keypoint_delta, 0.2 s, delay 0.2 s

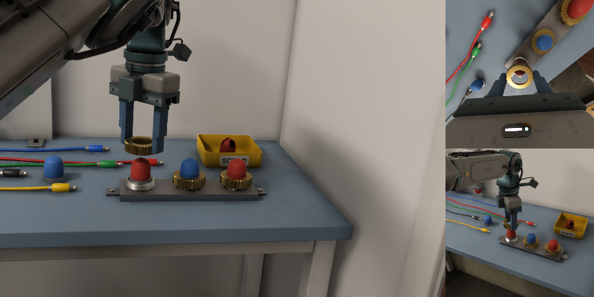R -112 279 815, -1 100 -1, 85 0 -53, 57. Camera 375, 3 33 95, 100 -9 0

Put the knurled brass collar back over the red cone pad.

R499521499509501495492501506
